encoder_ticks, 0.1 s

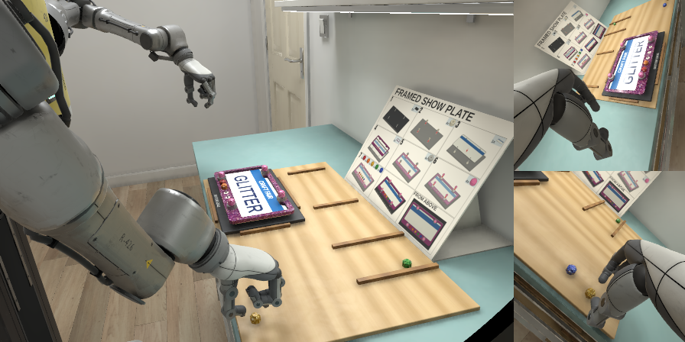R joints 57 84 -121 124 -23 -38 118, 436 -351 37, 0 0 -100, 98 18 0, 14, tips 16 29 122, 18 72 124, 6 47 80, -11 44 71. L joints -19 97 2 137 83 -36 -2, 431 386 212, 0 0 -100, -71 71 0, 18, tips 16 -27 122, 17 -75 124, 7 -47 80, -11 -43 72. Torso joints 789. Base. Camera 364 -862 500, 17 91 -39, 98 -21 -7
2702,3003,674,3457,1792,1610,3393,14,16,29,122,18,72,124,6,47,80,-11,44,71,1829,3148,2065,3609,2997,1635,2029,18,16,-27,122,17,-75,124,7,-47,80,-11,-43,72,789,0,0,2048

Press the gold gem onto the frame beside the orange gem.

2702,3000,674,3457,1794,1607,3392,14,16,30,122,18,72,123,7,46,80,-11,44,71,1828,3148,2066,3609,2997,1635,2029,18,15,-27,122,17,-74,124,6,-47,81,-11,-43,72,789,0,0,2048
